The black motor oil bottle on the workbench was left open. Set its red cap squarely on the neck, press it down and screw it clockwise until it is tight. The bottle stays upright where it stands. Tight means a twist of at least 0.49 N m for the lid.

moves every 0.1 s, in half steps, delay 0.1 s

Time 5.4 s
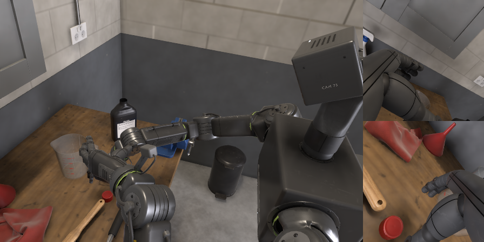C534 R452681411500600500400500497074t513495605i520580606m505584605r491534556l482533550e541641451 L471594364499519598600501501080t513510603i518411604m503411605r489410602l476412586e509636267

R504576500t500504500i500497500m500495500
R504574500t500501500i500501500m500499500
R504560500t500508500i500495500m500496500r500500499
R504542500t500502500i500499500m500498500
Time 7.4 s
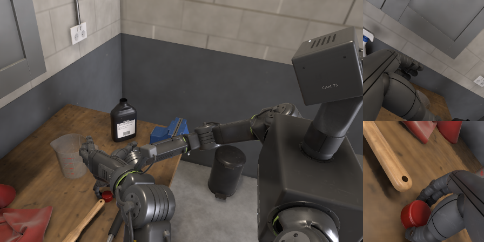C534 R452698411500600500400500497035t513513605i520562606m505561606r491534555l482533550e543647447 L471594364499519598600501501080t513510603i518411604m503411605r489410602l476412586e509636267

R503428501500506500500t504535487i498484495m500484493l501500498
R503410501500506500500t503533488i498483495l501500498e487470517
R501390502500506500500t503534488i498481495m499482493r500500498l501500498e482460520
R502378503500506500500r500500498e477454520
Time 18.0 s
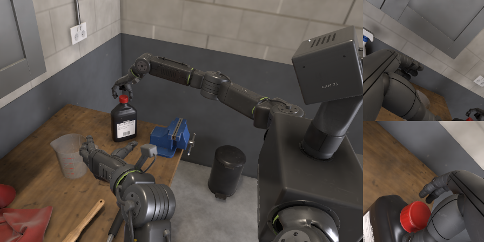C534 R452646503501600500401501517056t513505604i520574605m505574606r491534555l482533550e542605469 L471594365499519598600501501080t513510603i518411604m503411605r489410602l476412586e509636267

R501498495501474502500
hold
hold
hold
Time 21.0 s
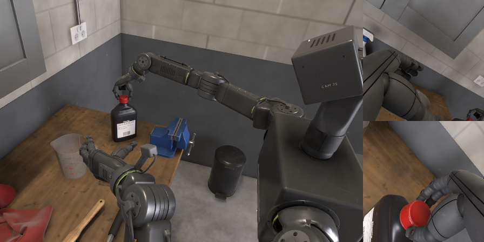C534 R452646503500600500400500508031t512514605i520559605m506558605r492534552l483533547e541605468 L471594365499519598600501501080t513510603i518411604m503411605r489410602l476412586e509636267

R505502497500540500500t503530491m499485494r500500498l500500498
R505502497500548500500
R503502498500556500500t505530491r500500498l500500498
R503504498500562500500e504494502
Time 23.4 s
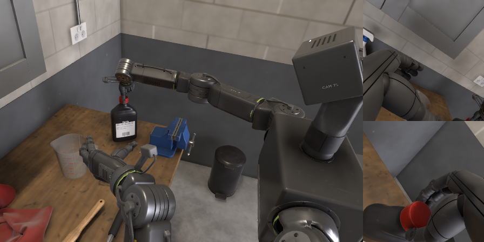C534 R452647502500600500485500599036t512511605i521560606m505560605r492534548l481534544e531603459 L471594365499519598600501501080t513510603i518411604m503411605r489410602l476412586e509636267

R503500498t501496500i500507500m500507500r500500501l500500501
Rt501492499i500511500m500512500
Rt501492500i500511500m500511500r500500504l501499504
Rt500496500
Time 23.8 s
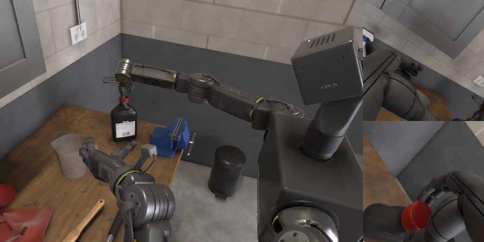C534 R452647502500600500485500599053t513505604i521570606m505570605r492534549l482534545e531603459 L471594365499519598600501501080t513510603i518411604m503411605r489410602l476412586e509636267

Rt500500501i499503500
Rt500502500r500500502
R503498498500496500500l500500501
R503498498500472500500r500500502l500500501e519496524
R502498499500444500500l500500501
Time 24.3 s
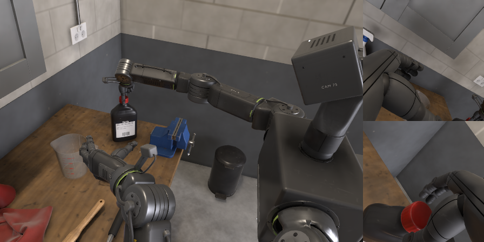C534 R452647502500600500483500599055t513505605i520573606m505573605r492534553l482533548e532603460 L471594365499519598600501501080t513510603i518411604m503411605r489410602l476412586e509636267

R503496498500422500500r500500502l500500502
R504496500498410501500
R503496498498402501500
R503496498498398501500
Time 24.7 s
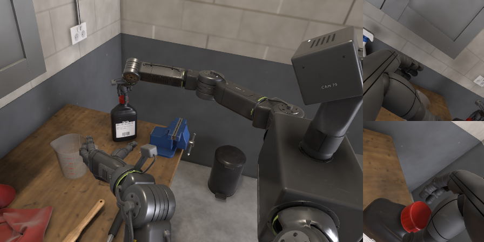C534 R452647502501600500441500581055t513505604i520573606m505573605r492534555l482533550e542604469 L471593365499519598600501501080t513510603i518411604m503411605r489410602l476412586e509636267

R501494497498400501500
R502494499499404503500
R502494499499412503500
R502496499499424503500
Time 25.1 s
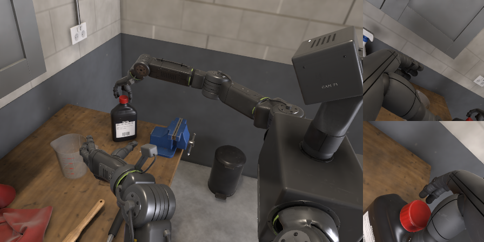C534 R452646502501600500406501534055t513505604i520573606m505573605r492534555l482533550e544605471 L471594365499519598600501501080t513510603i518411604m503411605r489410602l476412586e509636267

R502498496501448502500
hold
hold
hold
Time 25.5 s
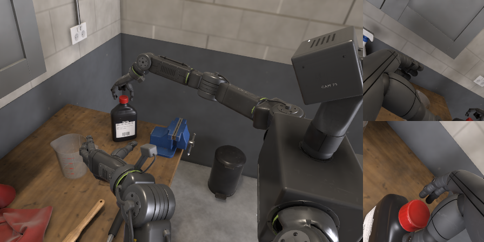C534 R452646502500600500400500506055t513505604i520573606m505573605r492534555l482533550e541605468 L471594365499519598600501501080t513510603i518411604m503411605r489410602l476412586e509636267

hold
R504494495t500503500i500498500m500498500
R505492493t500506500i500499500
Rt501520498i500492500m500491499r500500499l500500498
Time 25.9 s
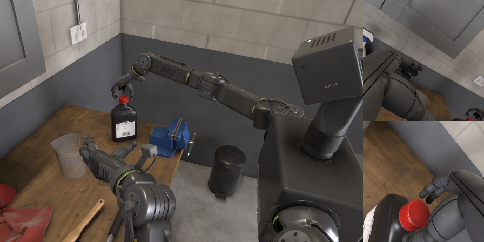C534 R452646502500600500400500506052t513507604i520572606m505572605r492534555l482533550e542605469 L471594365499519598600501501080t513510603i518411604m503411605r489410602l476412586e509636267

R506496494t500503500i500497500m500496500r500500501l501500500
Rt500503500i500496499m500495500
Rt500495501i500495500m500496501l500500501
Rt500498500
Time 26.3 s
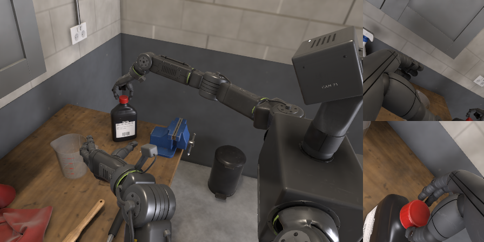C534 R453646502500600500400500506040t513514605i520567605m505565605r492534556l483533550e542605469 L471593365499519598600501501080t513510603i518411604m503411605r489410602l476412586e509636267

Rt500498500i500495500m500495500
Ri500495500m500495500
Ri500494500m500495500
Rt500507499i500497499m500497499r500500499
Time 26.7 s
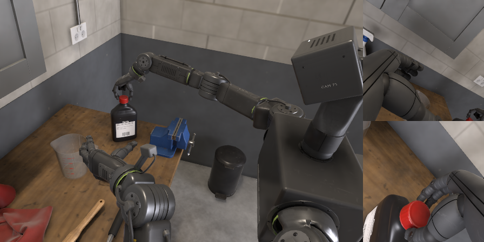C534 R452646502500600500400500506036t513512605i520561606m505560606r492534556l482533550e542605469 L471594365499519598600501501080t513510603i518411604m503411605r489410602l476412586e509636267

Rt502524495i499490497m500490496r500500498l500500498
Rt504538486i498483494m500484492r500500497
Rt504541483i498478493m499480491l501500498
R502500496t504541482i497476492m499478490r500500498l501501498
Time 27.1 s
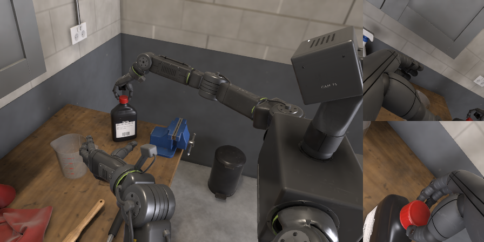C534 R452646502500600500400500506031t513516604i520561605m505560605r492534553l482533548e542605469 L471594365499519598600501501080t513510603i518411604m503411605r489410602l476412586e509636267

R502504496r500500498
R502508496r500500498l500500498
R503510498m502479491r500500498l500500498
hold
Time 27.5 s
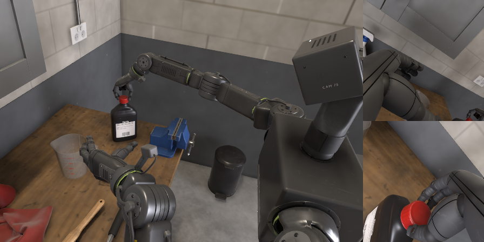C534 R452646501500600500400500506031t512516604i519561605m503559605r492534551l482533546e542606469 L472593364499519598600501501080t513510603i518411604m503411605r489410602l476412586e509636267

Rm501479491r499500498l500500498
hold
Rr500501498l500501498
R504510500
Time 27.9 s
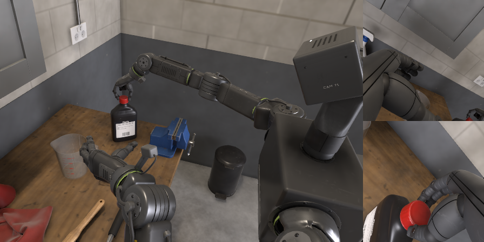C534 R452646501500600500400500506031t511516604i518560605m505559605r492534549l482534544e542606469 L471594364499519598600501501080t513510603i518411604m503411605r489410602l476412586e509636267

R504510500499502498500
R504510500500512500500
R503510501500524500500t506541482r499501499e513498511
R503510501500534500500
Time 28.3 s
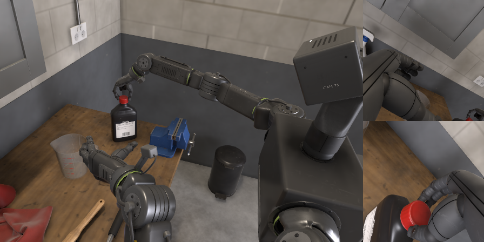C534 R452646501500600500401499512031t510516604i518560605m505559605r492535548l482535543e543606470 L471593364499519598600501501080t513510603i518411604m503411605r489410602l476412586e509636267

R504510502499542498500
R504510502499548498500
R504510502500554500500
R504510502500558500500
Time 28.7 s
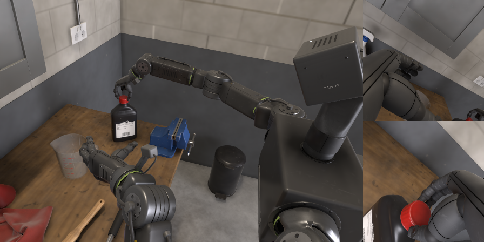C534 R452646502500600500409500542031t510516604i518560605m505559605r491535547l482535543e546604471 L471593364499519598600501501080t513510603i518411604m503411605r489410602l476412586e509636267

R504510502500560500500
R503510501500558500500
R504510500500558500500t508541481r500501499
R504510500500558500500
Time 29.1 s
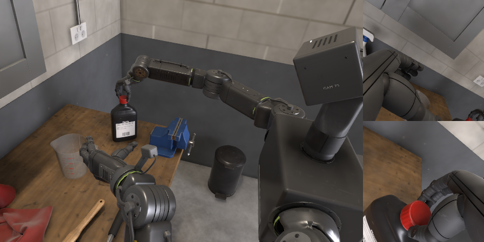C534 R453646502499600500429500570031t511516604i518560605m505559605r491536547l482535543e544604471 L471593364499519598600501501080t513510603i518411604m503411605r489410602l476412586e509636267

R503510501500560500500
R503510501499560498500
R503510501499558498500
R502510499501554497500
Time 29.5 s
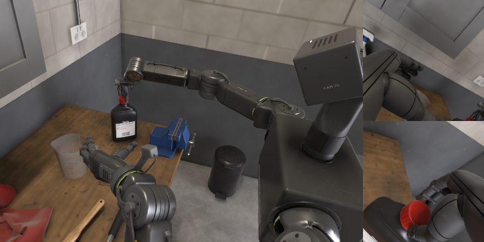C534 R453646502499600499453500589031t512516604i518560605m505559605r491536547l482535543e539603467 L472593364499519598600501501080t513510603i518411604m503411605r489410602l476412586e509636267

R503510498502550499500
R503510498502546499500
R502510499500538500500
R502510499499526498500
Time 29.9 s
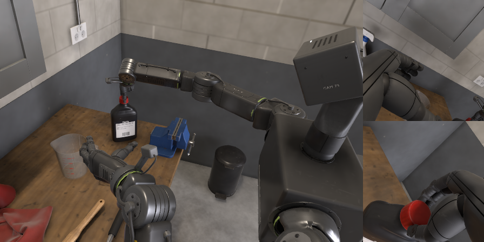C534 R453646502499600500479500598031t512516604i518560605m505559605r491536547l482535543e533603461 L471593364498519598600501501080t513510603i518411604m503411605r489410602l476412586e509636267

hold
hold
hold
hold
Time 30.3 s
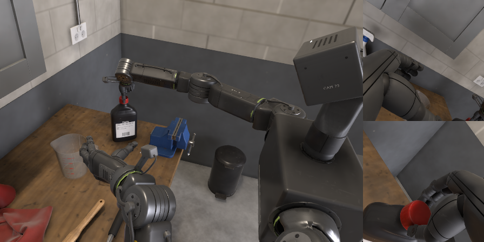C534 R453646502500600500485500599031t512516604i518560605m505559605r491536547l482535543e530602458 L472593364499519598600501501080t513510603i518411604m503411605r489410602l476412586e509636267

R503504501
R503498501t505532488i499483495m499484493
Rt502512498i500494499m500494498
Rt500499500i500501500m500501500
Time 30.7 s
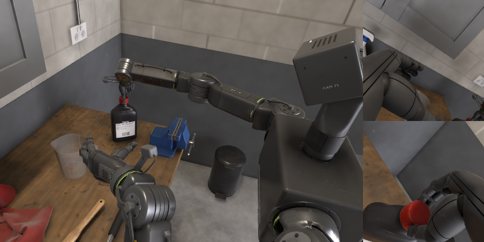C534 R453646502500600500485500599032t512515604i519560605m504559605r491536547l482535543e531602459 L471594365499519598600501501080t513510603i518411604m503411605r489410602l476412586e509636267

Rt500499500
Rt500499500i500502500m500502500
Rt500499500i500502500m500503500
Rt501495499i500506500m500506500r500499501l500500501
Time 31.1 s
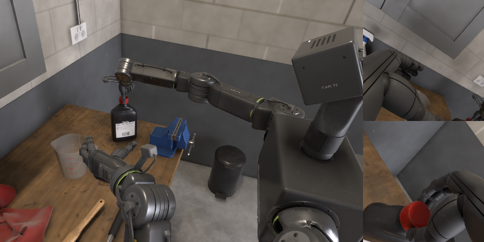C534 R453646502500600500485500599037t511512604i519563605m505561605r491536547l482535543e531602459 L471593365499519598600501501080t513510603i518411604m503411605r489410602l476412586e509636267

R503498498t501491499i500511500m500511500l501498502
Rt501492500i501510500r500498505l500499504
Rt501496501i501506500r500499503l500499503
R503498498500494500500t500500501i501501500r500499506
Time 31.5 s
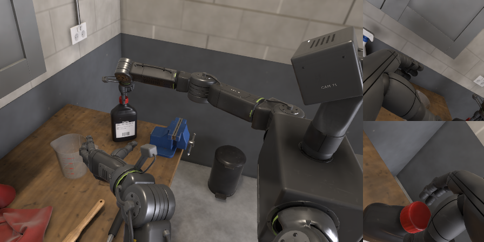C534 R453646502500600500485500599056t512504604i519573605m505572605r492534551l482533546e531602459 L471593365499519598600501501080t513510603i518411604m503411605r489410602l476412586e509636267

R503498498500470500500l500500501e524496525
R503498498500442500500r500500504l500500501
R505498497500418500500t500501500r500500502l500500501
R505498497498406501500l500500501
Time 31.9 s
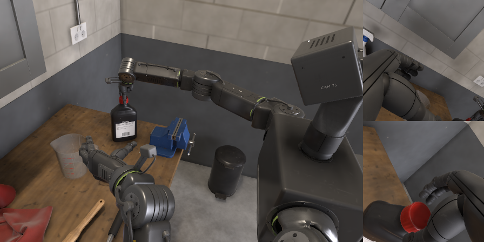C534 R452646502501600500458500591054t512505605i520573605m505572605r492534555l482533547e538602466 L471594365499519598600501501080t513510603i518411604m503411605r489410602l476412586e509636267

R503496498499398503500l501500501
R502496496499394503500l501500501
R502496496499396503500l500500501
R501496497499402503500l500500502
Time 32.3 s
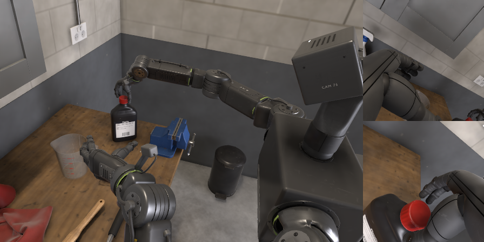C534 R453646501501600500413501550054t512506605i520573605m505572605r492534556l482533549e546604472 L471593365499519598600501501080t513510603i518411604m503411605r489410602l476412586e509636267

R501496497499410503500
R501496497499420503500
R502498496499446503500
R502498496
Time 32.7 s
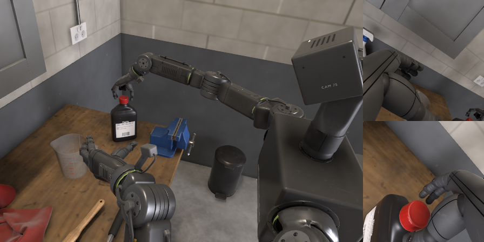C534 R452646502500600500400500504054t512506605i520573605m505572605r492534556l482533550e542605469 L471594365499519598600501501080t513510603i518411604m503411605r489410602l476412586e509636267

hold
hold
hold
Rt500503500i500497500m501497500
Rt500505500i500495500m501495500
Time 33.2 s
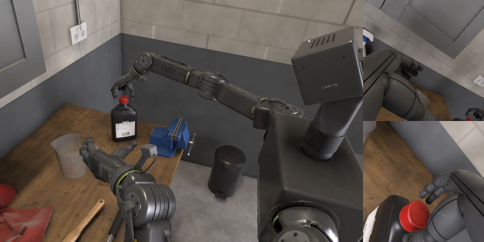C534 R452646502500600500400500501054t512506605i520573605m505572605r492534556l482533550e541605468 L471593365499519598600501501080t513510603i518411604m503411605r489410602l476412586e509636267

Ri500495500
Rt500505500i500495500m500495500
Rt500504500i500495500m500495500
Rt500504500i500495500m500495500
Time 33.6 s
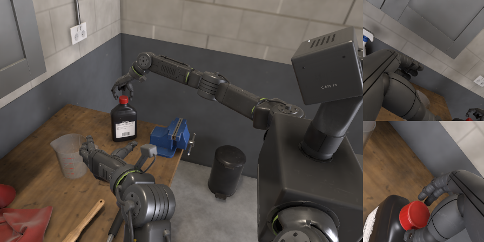C534 R452646502500600500400500501042t513511605i520567605m506566605r492534556l482533550e541605468 L471594365499519598600501501080t513510603i518411604m503411605r489410602l476412586e509636267

Rt500504500i500495500m500495500
Rt500504500i500495500m500496500
Rt500499500i500495500m500496500
Rt501509498i500496499m500497499
